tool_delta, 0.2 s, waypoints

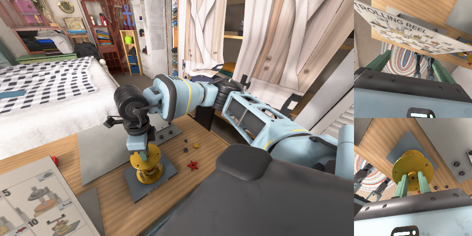R -112 358 246, -1 100 1, -10 -1 99, 27. L -426 166 -32, 0 100 0, 75 0 67, 110. Base. Head -42 39. Camera 503, 0 63 78, 100 0 0

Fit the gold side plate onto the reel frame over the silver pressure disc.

R501502500500499500491 L499501500 B500500500
